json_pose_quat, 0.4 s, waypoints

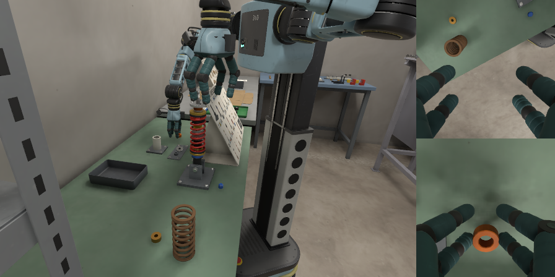R 357 -294 37, 0 0 -100, -39 -92 0, 22, tips 19 -19 131, 19 19 131, -19 21 132, -19 -22 132. L 378 338 394, 0 0 -100, -87 -50 0, 63, tips 18 39 131, 19 -40 131, -19 -40 131, -19 40 131. Base. Camera 550 828 511, -29 -87 -40, -95 31 3
{"right": {"position": [0.357, -0.294, 0.037], "rotation": [0.002, -0.980, 0.199, -0.001], "gripper": 0.022, "thumb": [0.019, -0.019, 0.131], "index": [0.019, 0.019, 0.131], "middle": [-0.019, 0.021, 0.132], "ring": [-0.019, -0.022, 0.132]}, "left": {"position": [0.378, 0.338, 0.394], "rotation": [0.002, 0.866, -0.501, 0.000], "gripper": 0.063, "thumb": [0.018, 0.039, 0.131], "index": [0.019, -0.040, 0.131], "middle": [-0.019, -0.040, 0.131], "ring": [-0.019, 0.040, 0.131]}, "base": [0.000, 0.000, 0.000]}

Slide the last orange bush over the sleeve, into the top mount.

{"right": {"position": [0.382, -0.288, 0.061], "thumb": [0.019, -0.019, 0.132], "middle": [-0.019, 0.009, 0.128], "ring": [-0.019, -0.009, 0.128]}, "left": {"rotation": [0.002, 0.863, -0.505, -0.001], "thumb": [0.019, 0.040, 0.130], "index": [0.019, -0.041, 0.131]}}
